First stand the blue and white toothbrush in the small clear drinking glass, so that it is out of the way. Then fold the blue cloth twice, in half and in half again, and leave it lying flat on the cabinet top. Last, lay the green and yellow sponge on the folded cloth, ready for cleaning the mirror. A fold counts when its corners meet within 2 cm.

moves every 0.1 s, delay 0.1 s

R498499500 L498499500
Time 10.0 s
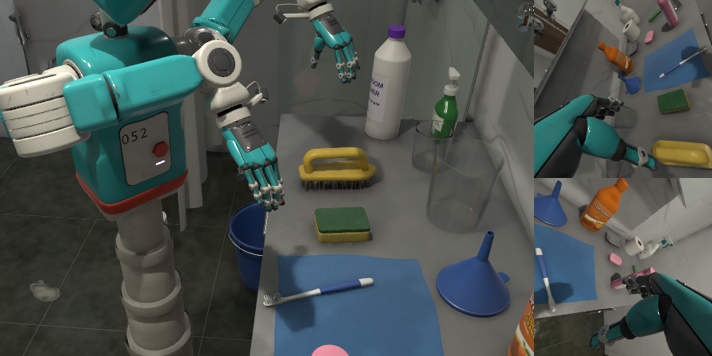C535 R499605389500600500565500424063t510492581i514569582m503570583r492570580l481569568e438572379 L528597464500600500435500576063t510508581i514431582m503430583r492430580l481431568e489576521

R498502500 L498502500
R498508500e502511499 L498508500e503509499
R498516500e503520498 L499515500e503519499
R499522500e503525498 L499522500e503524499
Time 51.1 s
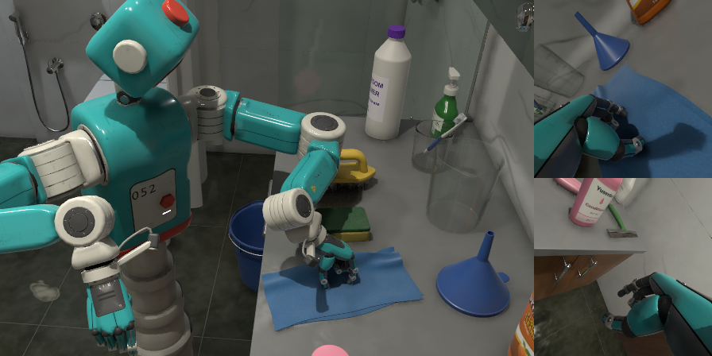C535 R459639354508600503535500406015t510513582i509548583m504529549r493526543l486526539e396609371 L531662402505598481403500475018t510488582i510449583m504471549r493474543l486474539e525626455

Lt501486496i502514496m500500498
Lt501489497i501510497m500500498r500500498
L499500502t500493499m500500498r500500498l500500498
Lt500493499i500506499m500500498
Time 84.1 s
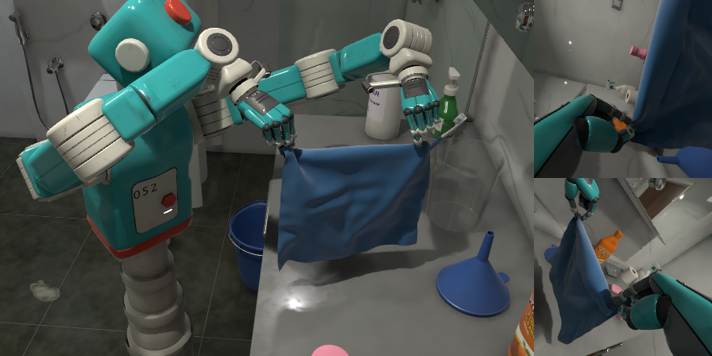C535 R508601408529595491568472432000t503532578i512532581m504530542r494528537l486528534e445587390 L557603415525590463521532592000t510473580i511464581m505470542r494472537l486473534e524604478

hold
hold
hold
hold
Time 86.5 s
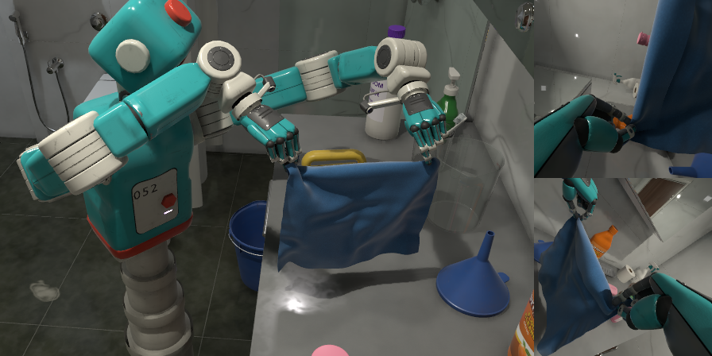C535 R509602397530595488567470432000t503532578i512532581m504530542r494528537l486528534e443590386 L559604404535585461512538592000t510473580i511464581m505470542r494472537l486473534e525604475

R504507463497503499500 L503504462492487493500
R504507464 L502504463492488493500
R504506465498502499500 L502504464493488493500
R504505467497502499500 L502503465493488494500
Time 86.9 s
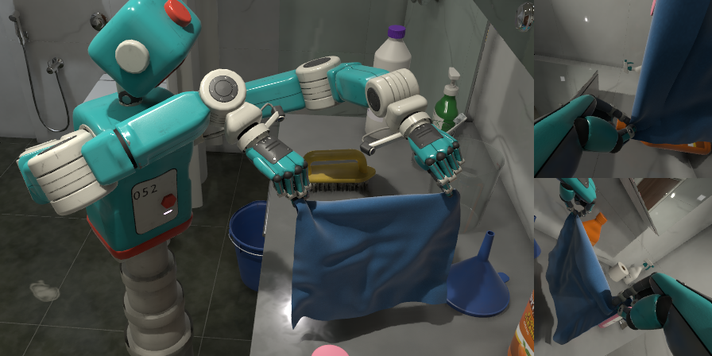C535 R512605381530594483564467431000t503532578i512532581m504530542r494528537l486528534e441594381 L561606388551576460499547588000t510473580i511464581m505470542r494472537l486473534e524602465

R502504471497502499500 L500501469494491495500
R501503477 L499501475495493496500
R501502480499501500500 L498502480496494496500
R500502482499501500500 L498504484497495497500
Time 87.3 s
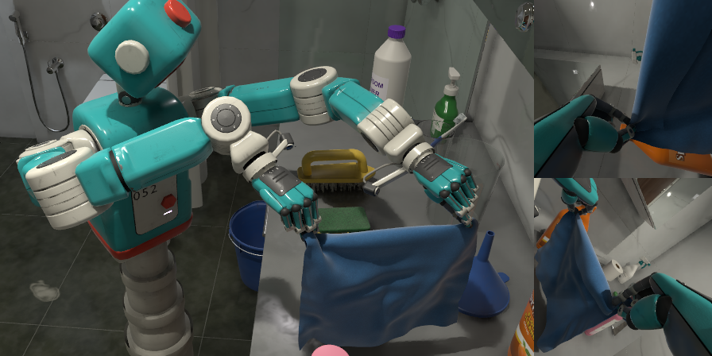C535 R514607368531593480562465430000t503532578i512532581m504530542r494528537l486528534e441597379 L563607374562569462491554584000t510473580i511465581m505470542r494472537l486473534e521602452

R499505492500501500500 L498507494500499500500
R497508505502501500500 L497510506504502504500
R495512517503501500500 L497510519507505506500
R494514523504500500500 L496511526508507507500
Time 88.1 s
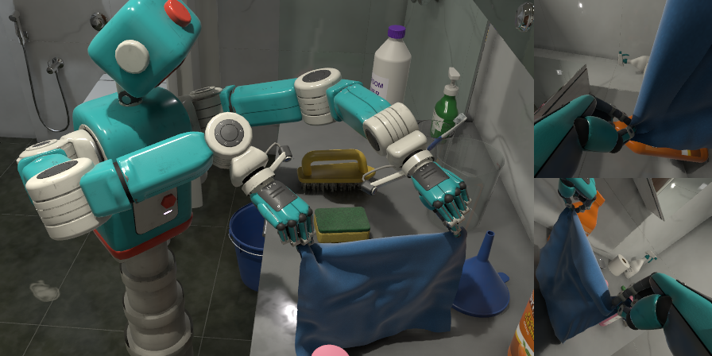C535 R513616374530594485561469427000t503532578i512532581m504530542r494529537l486528534e440600377 L562615381551579466493543590000t510473580i511465581m505470542r494472537l486473534e524604458

R494526527506499500500 L493524530508505508500
R493526526506499500500 L493525530508505507500
R493526525506499500500 L493526529508505507500
R494526525507499501500 L493527527508504508500
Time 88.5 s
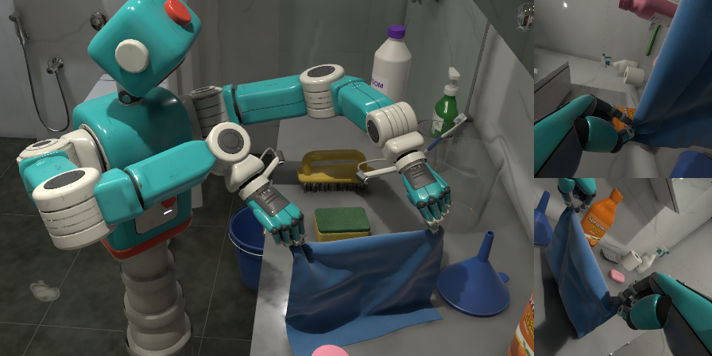C535 R511627386529595493562476426000t503532578i512532581m504530542r494529537l486528534e442603376 L560626393539588473496531595000t510473580i511465581m505470542r494472537l486473534e526608469

R495525526507499501500 L493527527509504508500
R496526528506499500500 L493526527509505508500
R497527528506499500500 L494526527508505508500
R497526527506498500500 L496526526508504508500
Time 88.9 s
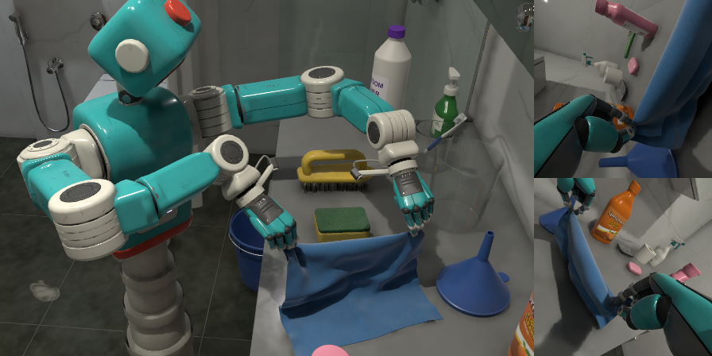C535 R509638397529596503564483425000t503532578i512532581m504530542r494529537l486528534e445608377 L558638405527595482499519598000t510473580i511465581m505470542r494472537l486473534e526612477

R496524524506498501500 L497524523508504507500
R495521520506498501500 L497522519507504506500
R496520515506498501500 L497520514506503505500
R497520510506498501500 L498519510505502505500
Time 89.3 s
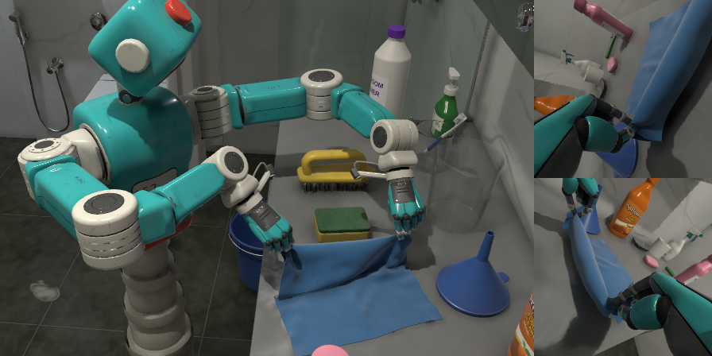C535 R509649408527595512566490425000t503532578i512532581m504530542r494529537l486528534e450614379 L557648415516598491504508600000t510473580i511465581m505470542r494472537l486473534e526616481

R498519504505498501500 L499518503505501504500
R498517498504499500500 L500516498e503502488
R498515494504500500500 L499515494503500500500e502501487
R499513493504500500500 L499513494e502502487
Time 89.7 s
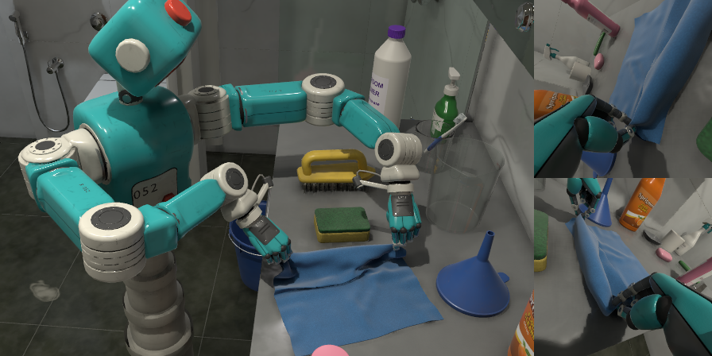C535 R508657410526595519567497426000t503532578i512532581m504530542r494529537l486528534e449620378 L557656417510599497506502600000t510473580i511465581m505470542r494472537l486473534e526618480

R499508496 L499508496
R499502499501500500500
hold
hold
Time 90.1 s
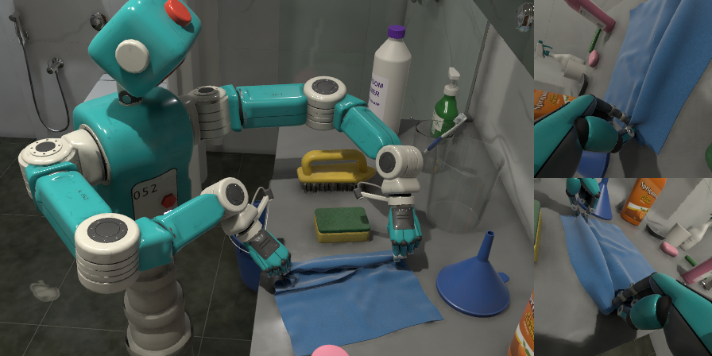C535 R508661408526594523567500426000t503532578i512532581m504530542r494529537l486528534e448622377 L557660415510599499506501600000t510473580i511465581m505470542r494472537l486473534e527618477

R498499500
hold
hold
L497499500
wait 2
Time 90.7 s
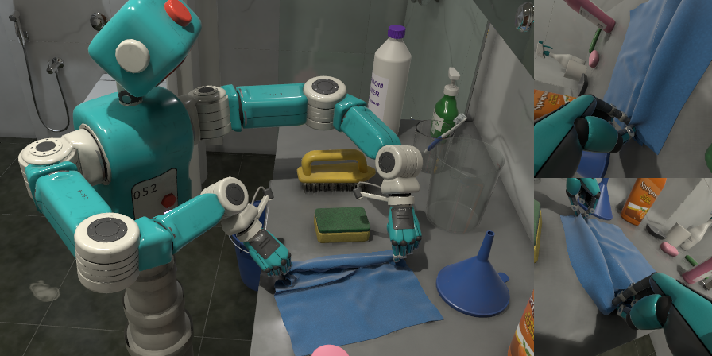C535 R508661408526594523567500426000t503532578i512532581m504530542r494529537l486528534e448622377 L557660415510599499506501600000t510473580i511465581m505470542r494472537l486473534e527618477

hold
R497488504 L497486503
R495476508 L496474506
R495470509 L495467508
R496470510 L495468510
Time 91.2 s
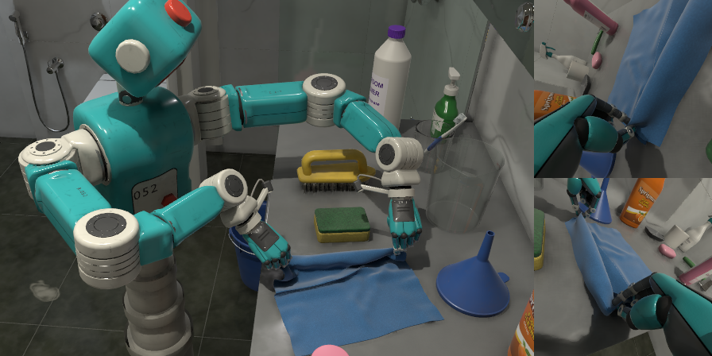C535 R508656410526594523567500426000t503532578i512532581m504530542r494529537l486528534e448619378 L557655416511599499506501600000t510473580i511465581m505470542r494472537l486473534e527617479

R496480514 L495478515
R494493518 L495491520
R495507516 L496506517
R496516511 L496516511
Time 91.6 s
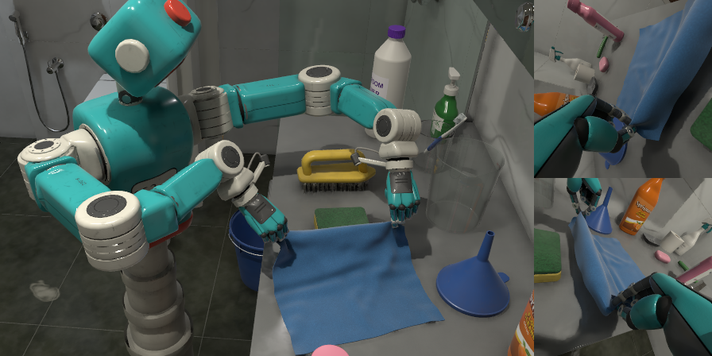C535 R506648415526594523567500426000t503532578i512532581m504530542r494529537l486528534e451614380 L555646422511599499506501600000t510473580i511465581m505470542r494472537l486473534e525615485

R497520505 L496521505
R498518502 L496520502
R498511501 L497512501
R498504500
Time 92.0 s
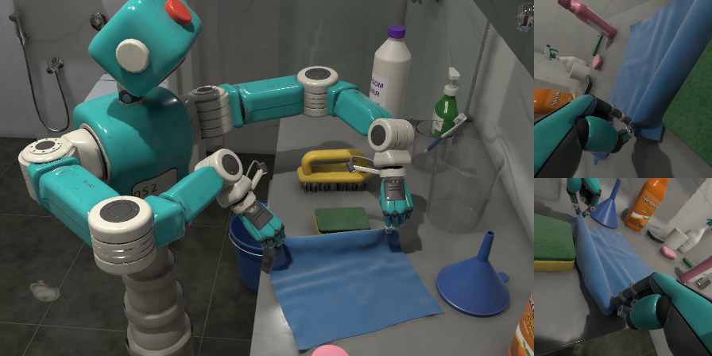C535 R506655418526594523567500426000t503532578i512532581m504530542r494529537l486528534e453619381 L554654425511599499506501600000t510473580i511465581m505470542r494472537l486473534e525618488

hold
hold
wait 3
R498501501t508505499 L498501500
R498501500t507499501i500499499m500499501r500499501l500500501 L498501499t501497499i501503499m500500501r500500501l500500501
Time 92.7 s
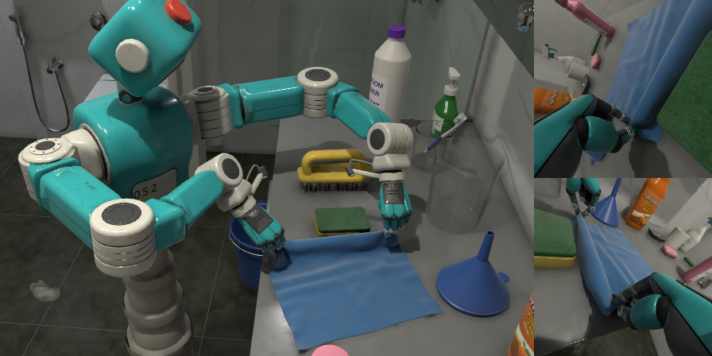C535 R506656418526594523567500426000t503532578i512532581m504530542r494529537l486528534e453619381 L554655425511599499506501600000t510473580i511465581m505470542r494472537l486473534e524618488

R499491498t507487504i499510502m500499505r500498504l501499503 L499493497t500508501i499492501m500501505r500501504l500500502
R500481494500501500500t507479504i498519502m500500505r500499504l501498504 L499483495t500516502i499485502m500501504l500501504
R501482490499504502500t507479503i498520502m500501505l500498504 L500484492500497500500t500516501i498484501m499501505r500501505
R501490487498508503500i499512500m500500504r500500501 L500491491501494499500t500511501m499500504l500501503
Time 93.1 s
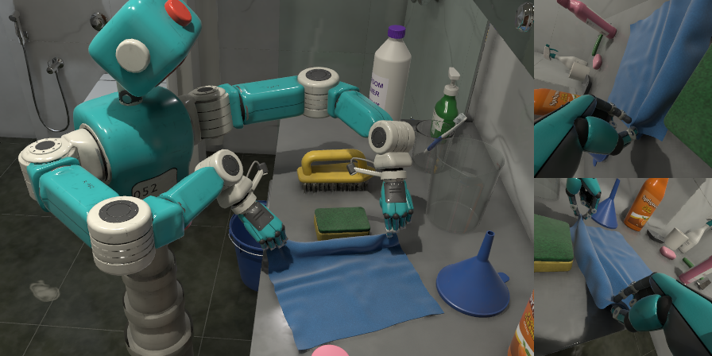C535 R506653417526594523567500426004t508521581i511541583m504529546r494527540l486527536e452617381 L555653424511599499506501600005t510480581i511458582m505471545r494473540l486473536e525617486

R502498485497513505500t501495500i500504500m500499502r500500501 L501498491501490498500i500496500
R502502482497516506500t500499500r500500501l500500501 L501503491500488498500
R503504482497517506500r500500502 L500506490500487498500e501496491
R503505482496517506500 L500506489500487498500i500501500
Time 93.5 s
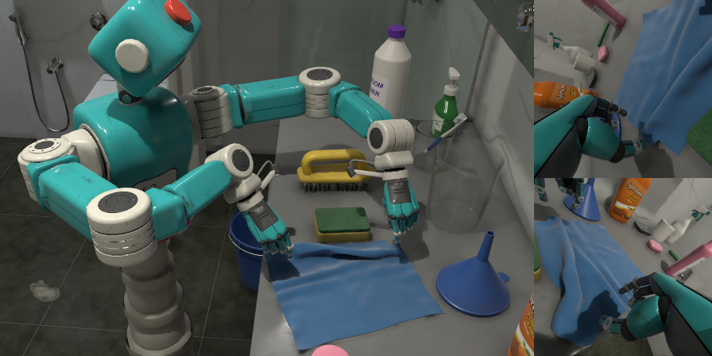C535 R507651410522596516554501416022t510509582i510552583m504529549r494527542l486526539e453615382 L556651420512599501493500600021t510491582i510447583m504471549r494473543l486474539e526616484

R503505483496516506500 L500505491500488498500
R502504485497513505500 L500504492501490498500
R501503490498510503500 L500503494501492498500
R500503494499506502500 L499502496500495499500
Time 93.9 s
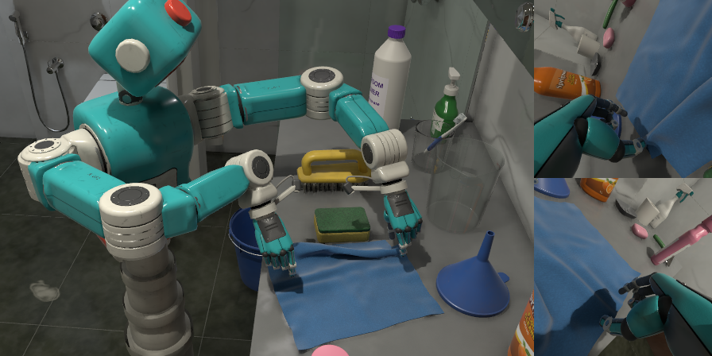C535 R509654403516598507533501406021t510509582i510552583m504529549r494527543l486526539e456615385 L557654416514599504475500597021t510491582i510448583m504471549r494473543l486474539e526615480

R500501497499503501500
hold
hold
hold
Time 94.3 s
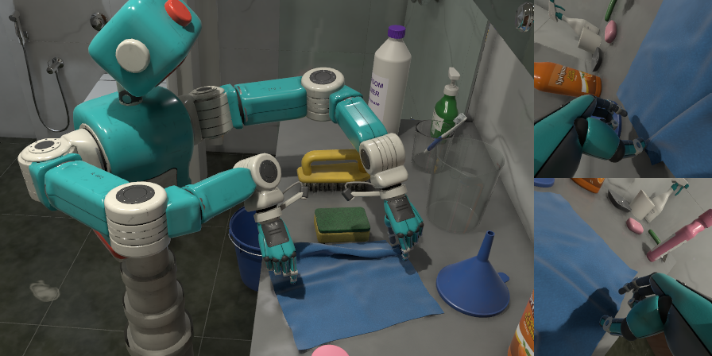C535 R510654401515599504527500404021t510509582i510552583m504529549r494527543l486526539e457615386 L557655415515599505471500596021t510491582i510448583m504471549r494473543l486474539e526615479

L497500507500504502500t500488500i500512500
L495502515499508504500
L492504522499512506500t500488500i500512500
L491505524499515507500t501494498i501506498
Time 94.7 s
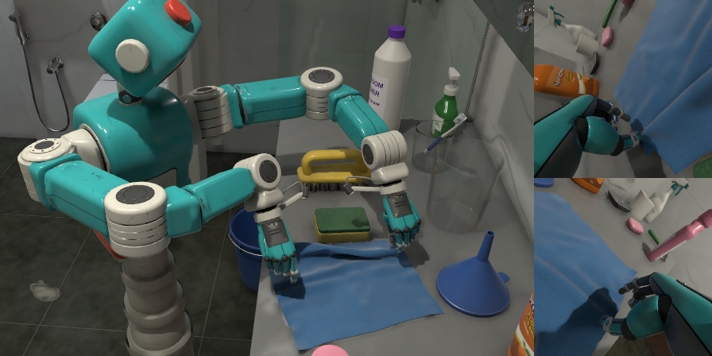C535 R510654401515599504527500404021t510509582i510552583m504529549r494527543l486526539e457615386 L556655419511599503479500598006t510481583i510458583m504471549r494473543l486474539e526616482

L492505520499513506500t500496500i500503500
R498500500 L494507514499509504500
L495510507499505502500
L496513504
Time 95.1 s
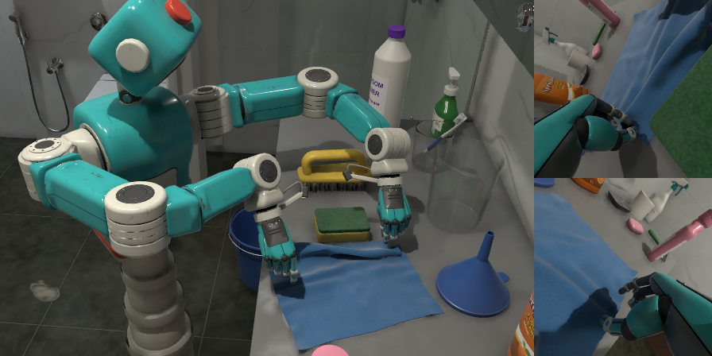C535 R510654401515599504528500404021t510509582i510552583m504529549r494527543l486526539e457615386 L554659426504600500495500600000t510476582i510462583m504471549r494473543l486474539e524618488

L497511506
L498507509
L498503513
L499502517
